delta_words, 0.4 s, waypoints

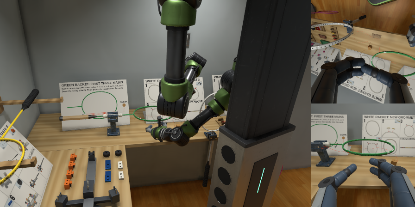R 18 651 1122, -19 24 95, 97 -10 22, 29, tips 0 -24 145, 12 22 146, -12 22 146. L 174 496 1169, 19 88 43, -94 28 -17, 0, tips 0 5 128, 12 -5 130, -12 -4 130. Base. Camera 1561, 1 42 91, 100 -3 0

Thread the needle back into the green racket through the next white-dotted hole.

R right 0 close 1t500500500i500500500m500500500 Lt500498499i500502498m500502499 B500500500
